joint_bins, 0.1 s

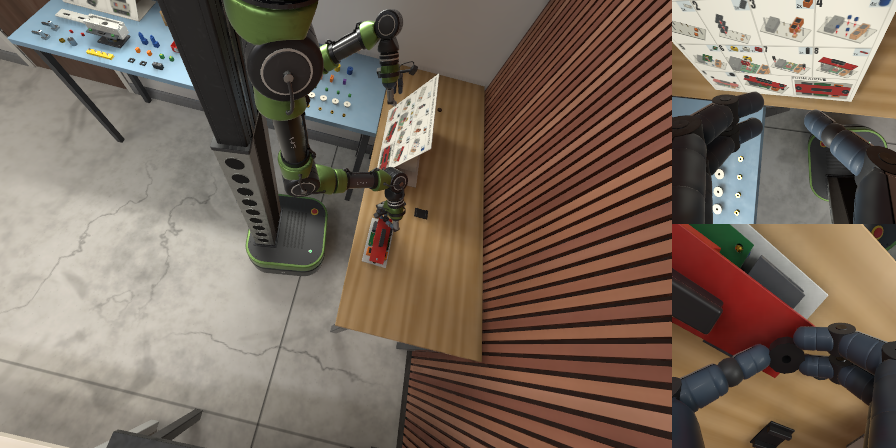R joints -18 -2 79 -38 -71 -94, 449 -162 43, -3 5 -100, -53 84 6, 17, tips 0 -18 128, 12 15 130, -12 17 130. L joints 0 -14 142 31 -109 86, 404 187 352, 43 16 -89, -14 -96 -24, 32, tips 0 25 146, 12 -24 147, -12 -24 147. Torso joints 838. Base. Camera 168 -653 1069, 7 40 -91, 99 7 11

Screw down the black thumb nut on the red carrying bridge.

130 135 120 137 106 163 3 128 129 128 128 128 128 128 128 128 128 128 128 128 128 128 65 128 128 128 128 128 128 128 128 128 128 128 128 128
